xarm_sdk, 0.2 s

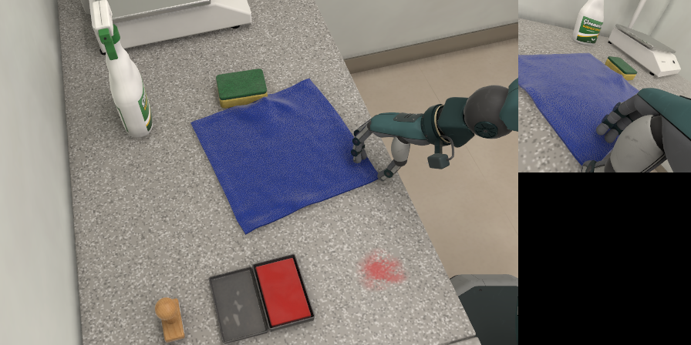R 464 57 28, 14 27 -95, 96 -27 6, 37, tips 15 21 124, 21 73 125, 4 73 125. Camera 335 609 823, 31 -46 -83, -86 -51 -4
arm.set_servo_cartesian([464.0, 57.0, 27.8, 176.1, -17.2, 75.2])
arm.set_gripper_position(324)
arm.move_thumb(15.1, 21.3, 124.2)
arm.move_index(21.2, 72.8, 125.3)
arm.move_middle(4.3, 72.8, 125.1)

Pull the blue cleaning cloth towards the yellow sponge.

arm.set_servo_cartesian([464.0, 57.0, 13.8, 176.1, -17.2, 75.2])
arm.set_gripper_position(327)
arm.move_thumb(15.2, 21.1, 124.3)
arm.move_index(21.1, 72.9, 125.2)
arm.move_middle(4.3, 73.5, 125.1)
